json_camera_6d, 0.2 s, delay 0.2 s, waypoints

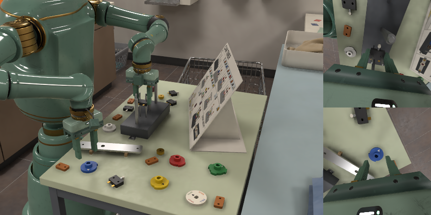R -231 133 1073, 0 90 44, -68 32 -66, 48. L -70 -27 1305, 0 90 44, 94 15 -31, 40. Base. Camera 662, 0 -90 -44
{"right": {"position": [-0.231, 0.133, 1.073], "rotation": [0.731, 0.303, -0.611, -0.682, 0.320, -0.658], "gripper": 0.048}, "left": {"position": [-0.070, -0.027, 1.305], "rotation": [0.345, -0.417, 0.841, 0.939, 0.151, -0.310], "gripper": 0.040}, "base": [0.000, 0.000, 0.000]}

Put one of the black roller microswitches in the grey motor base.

{"right": {"position": [-0.231, 0.133, 1.073], "rotation": [0.731, 0.303, -0.611, -0.682, 0.320, -0.658], "gripper": 0.048}, "left": {"position": [-0.069, -0.017, 1.309], "rotation": [0.354, -0.413, 0.839, 0.935, 0.164, -0.313], "gripper": 0.028}, "base": [0.000, 0.000, 0.000]}
